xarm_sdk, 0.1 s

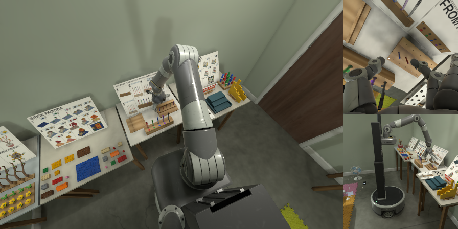R 670 8 893, 10 -1 -99, 66 -74 7, 68, tips 0 -55 176, 30 125 157, 0 37 178, -30 125 157. Base. Head -20 58. Camera 5 133 1810, 50 -18 -85, -34 -94 0
arm.set_servo_cartesian([670.1, 7.8, 892.5, 175.7, -4.0, 42.0])
arm.set_gripper_position(381)
arm.move_thumb(0.0, -54.7, 176.3)
arm.move_index(30.3, 124.7, 156.7)
arm.move_middle(0.0, 36.9, 178.4)
arm.move_ring(-30.3, 124.7, 156.9)
base.move(0.0, 0.0, 0.0)
head.move(-19.9, 58.0)

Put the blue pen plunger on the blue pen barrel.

arm.set_servo_cartesian([670.3, 7.9, 883.4, 175.6, -4.1, 42.0])
arm.set_gripper_position(266)
arm.move_thumb(0.0, -43.7, 176.3)
arm.move_middle(0.0, 23.9, 178.4)
arm.move_ring(-30.3, 124.7, 157.0)
